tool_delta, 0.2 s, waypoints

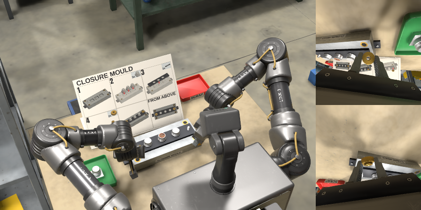R 124 1362 1109, -25 95 20, -58 2 -81, 33. L -138 1344 1033, 1 83 56, -100 1 0, 32. Base. Camera 2299, -2 72 69, 100 3 0

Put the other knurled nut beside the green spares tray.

R516510498494533470467 L523501495494535488468 B500500500
